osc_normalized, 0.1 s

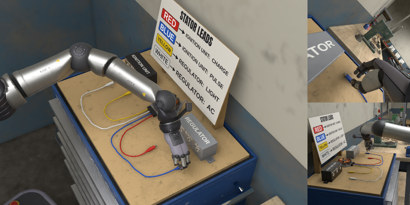R 382 -619 35, 0 0 -100, -38 -93 0, 12, tips 13 29 103, 19 54 104, 5 54 104, -8 34 55. Base. Camera -227 -1091 1067, 51 49 -71, 69 -72 0

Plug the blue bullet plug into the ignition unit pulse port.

[-0.001, -0.001, -0.024, 0.000, 0.000, 0.000, 0.59, -0.005, -0.051, 0.016, 0.004, 0.015, 0.005, 0.000, 0.019, 0.011, 0.000, 0.000, 0.012, 0.000, 0.000, 0.000]
